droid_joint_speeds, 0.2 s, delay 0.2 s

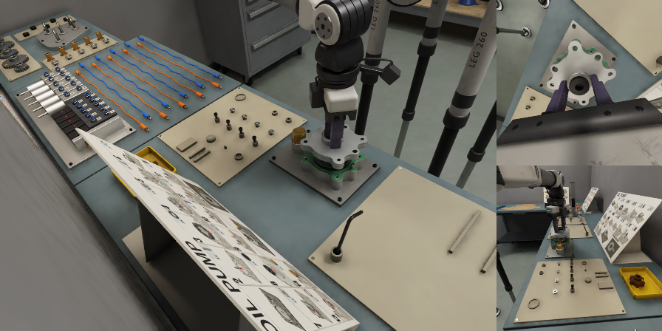R joints 40 100 -86 129 -80 86 -61, 573 159 99, 0 0 -100, 50 87 0, 43. Torso joints 580. Base. Camera 923 521 527, -28 -65 -71, -85 51 -13

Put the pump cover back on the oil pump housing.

[0.00, -0.02, -0.04, 0.01, -0.04, -0.02, 0.00, 0.70, 0.000, 0.000, 0.000, 0.00]
